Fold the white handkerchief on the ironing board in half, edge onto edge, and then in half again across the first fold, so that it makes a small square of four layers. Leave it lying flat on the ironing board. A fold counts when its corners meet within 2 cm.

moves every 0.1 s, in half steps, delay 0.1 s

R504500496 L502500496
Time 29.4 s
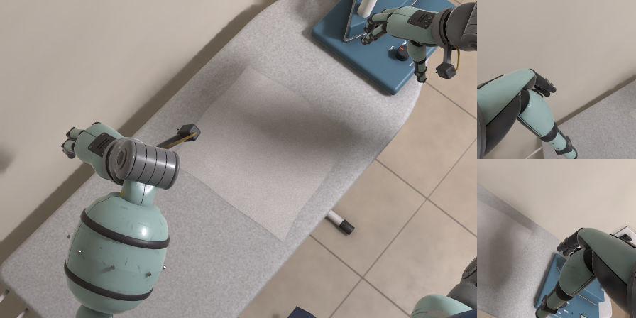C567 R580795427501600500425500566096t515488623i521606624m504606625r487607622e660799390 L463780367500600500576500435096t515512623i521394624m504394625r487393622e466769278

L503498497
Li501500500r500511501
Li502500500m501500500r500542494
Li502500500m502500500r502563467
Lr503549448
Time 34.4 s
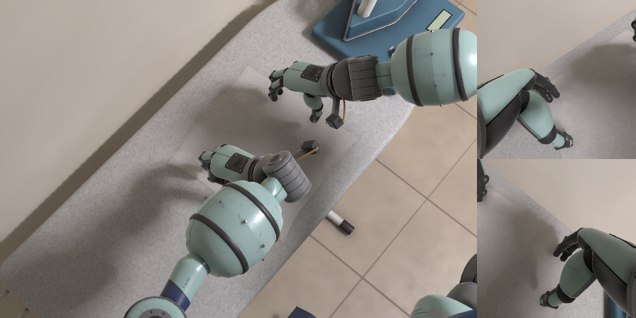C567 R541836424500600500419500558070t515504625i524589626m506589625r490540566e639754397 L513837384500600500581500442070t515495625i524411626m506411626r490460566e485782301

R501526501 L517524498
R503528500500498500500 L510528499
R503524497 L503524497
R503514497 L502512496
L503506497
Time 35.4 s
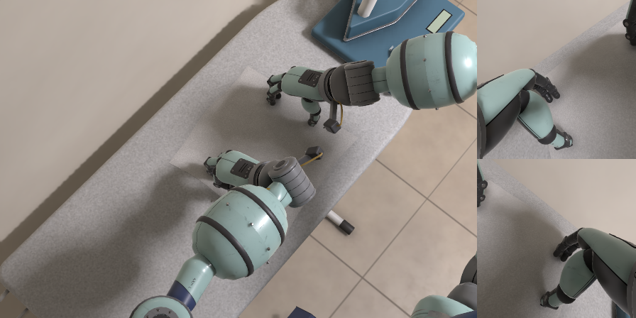C567 R540841424500600501418499558070t515504625i524589626m506589625r490540566e637756398 L515842384500600500581500442066t515494625i524413626m506414625r490460564e487786302

Lt501494500r500500497
Lt501495500
Lt501496500r500499498
Rt500503500i500498500m500497501 Lt501492500i500504500m500503500r500499500
Rt500504500i500496500m500495500 Lt501484499i499508500m500506500r500499499
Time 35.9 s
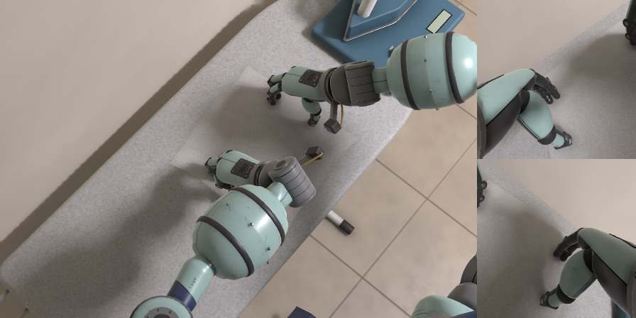C567 R540840424499600501418499558070t515505625i524589626m506589625r490540566e637756398 L515842384500600500581500442064t515493624i524414625m506416625r490459560e487786302

Ri500496500 Lt502475497i499513499m500510499r500499498
Rt500504500i500496500m500495500 Lt502475497i499513499m500510499
Rt500505500i500496500m500495500 Lt502479496i499514498m500511498r500499498
Ri500495500 L503502497t501487497i499515498m500511498r500499498
Rt500505500i500495500m500495500 L504502496t500491497i499514498m500509498r500499498
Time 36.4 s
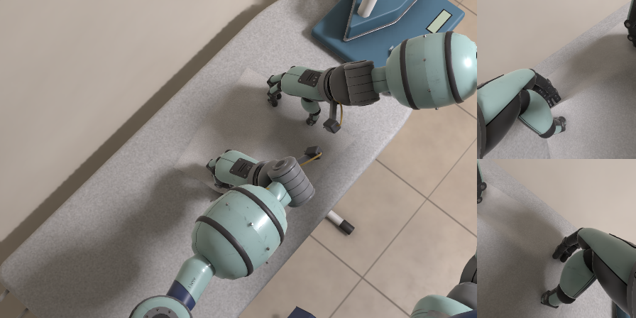C567 R540841424499600501418499557062t515507624i524582626m506587625r490540566e637756398 L514842385499600500582501442018t517463620i523429624m506432623r490458557e487786302

Rt500505500i500495500 Lt500493498i500511498m500508499
Rt500505500i500495500m500495500 L503504497t500494499i500508499m500506500
Rt500505500i500495500m500495500 Lt500495499i500507499m500505500
Rt500505500i500494500m500495500 Lt500495499i499507499m500505499
R507504499t500505500i500494500m500495500 L503504497t500494498i499508499m500505499
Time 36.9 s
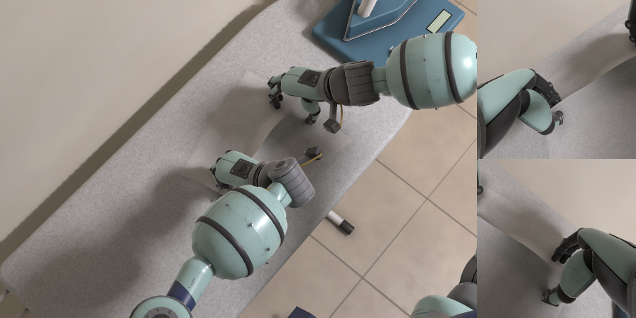C567 R540840424499600500418499557053t515511624i524575626m506581625r490540566e637756398 L514842384499600500582501442002t517456619i523438623m506442622r490457556e487786302

Rt500505500i500494500m500495500 Lm500505499
Rt500505500i500493499m500495500 Lt500493498i499509498m500505499
Rt500505500i500495499m500495500 Lt500492498i499509498m500505499
Rt500505500i499498499m500496500 Lt500491497i499509498m500506498
Rt500505500m500495500 Lt501490497i499510498
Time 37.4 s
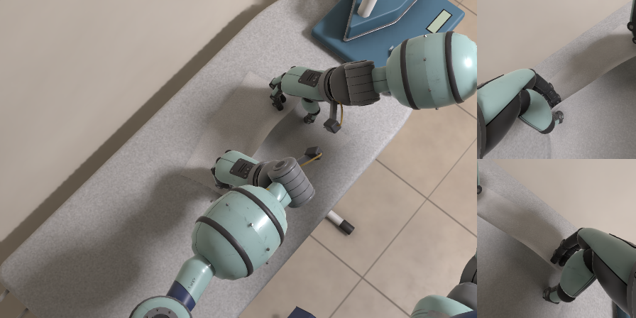C567 R540840424500600500418500557044t515514625i524570625m506575625r490540566e637756398 L514842384499600501582501442000t517457620i523440625m506443623r490457556e487786302

Rt500505500 L503504497t501489496i499511497m500507497
Rt500506500i500501500m500495500
Rm500495500 Li498511496m499507497
Rt500507499m500495500 Lt500488495
Rt500507499i500501500m500495500
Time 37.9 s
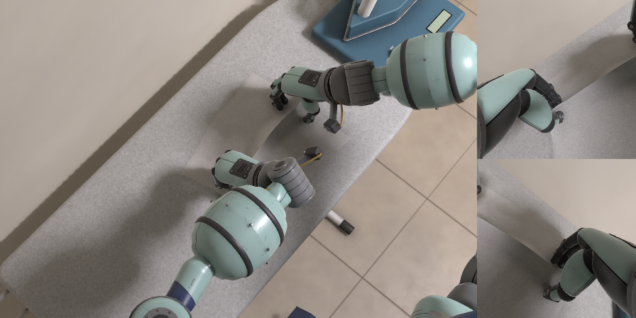C567 R540840424500600500418500557039t515518624i523572625m506570625r490540566e637756398 L514842384499600500582501442000t517457621i523441625m506444623r490457556e487786302

R504502499t500507500m500495500
Rt500505500m500495500
R506504497t500505500i500501500m500495500
Rt500506500m500495500
Rm500495500
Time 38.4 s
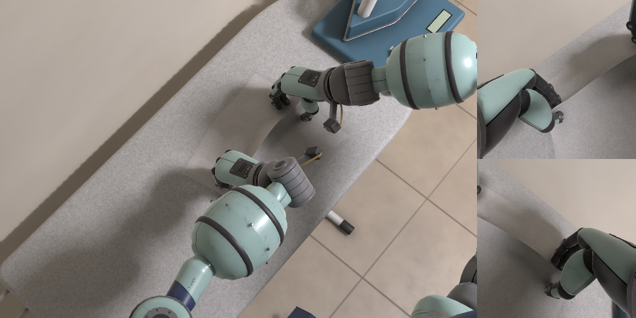C567 R540840424500600500418500557032t514522625i523573625m506565626r490540566e637756398 L514842384499600500582501442000t517457621i523441625m506444623r490457556e487786302

Rt501506500m500495500
Rt501502500m500494500
Rt501502499i500501500m500494499
Rm500494499
Rm500494499
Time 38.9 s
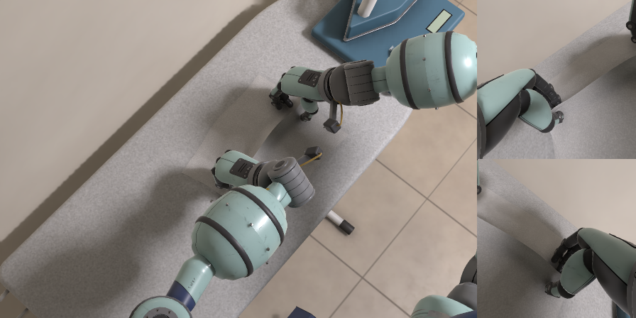C567 R540840424500600500418500557029t514522624i523574625m506557625r490540566e637756398 L514842385499600500582501442000t517457621i523441625m506444623r490457556e487786302

Rt501502500m500495500
R506502500t500501500i500501500m500496500
Rm500495500
Rm500495500
R506504497m500495500
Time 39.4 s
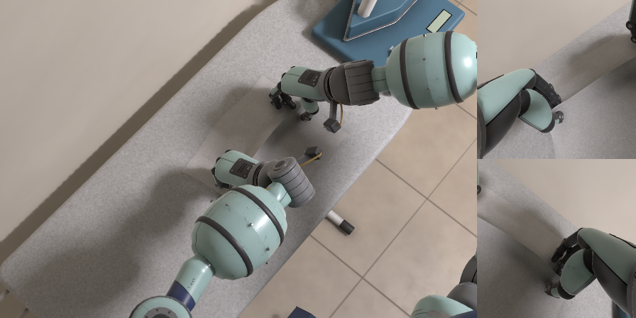C567 R540840424500600500418500557026t515522625i523575625m507551625r490540566e637756398 L514842385499600500582501442000t517457621i523441625m506444623r490457556e487786302

Rt500505499m499499499
Rt501514497i500495499m499496497r500500498
Rt502522495i499490499m499492496r500500497
Rt503524493i499490498m499491495r500500497
Ri499491498m499492496r500500497
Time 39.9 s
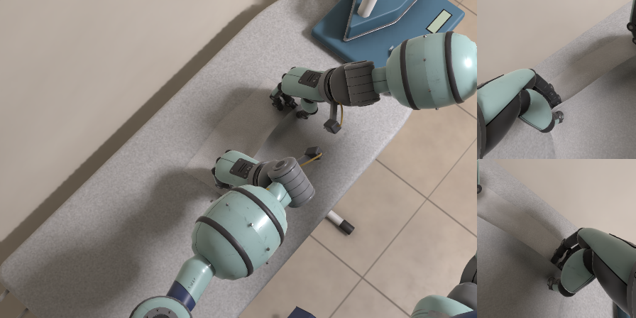C567 R540841424500600500418500557009t515534622i523569624m506547624r490540563e637756398 L514842385499600500582501442000t517456621i523441625m506444623r490457556e487786302

R506504500t502516495i499492499m499491496r500500497
Rr500500497
Ri500495499m500490495r500501497
Rt502517494i500495499m500489495r500501497
Rt502518494
